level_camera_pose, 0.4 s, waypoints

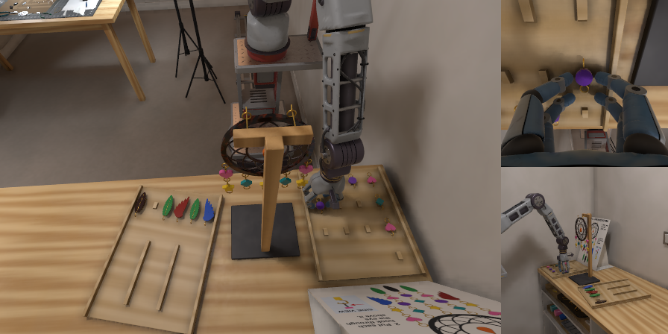R 203 720 356, 0 100 0, -100 0 -6, 32, tips 18 -24 147, 18 24 147, -18 24 147, -18 -24 147. Base. Camera 1551, -2 83 56, 100 2 0
R551680339500600500400500494032t500500500i500500500m500500500r500500500 B500500500

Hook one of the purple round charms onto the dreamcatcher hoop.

R551681339500600500400500494032t500501500m500499500r500501500 B501500500
